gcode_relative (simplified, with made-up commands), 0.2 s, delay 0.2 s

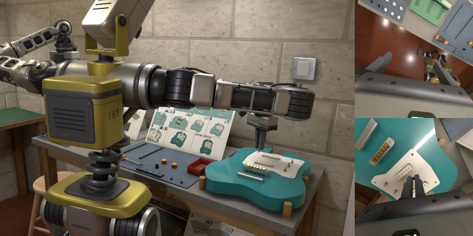R 421 -398 115, 0 1 -100, 66 75 0, 8. L 305 371 322, 0 0 -100, 0 -100 0, 110. Base. Camera -687 -487 503, 90 34 -26, 36 -93 1

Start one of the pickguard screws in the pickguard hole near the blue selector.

T1 G91 G1 X17.9 Y-42.7 Z-0.2 A-0.2 B0.1 C0.8 S0.4
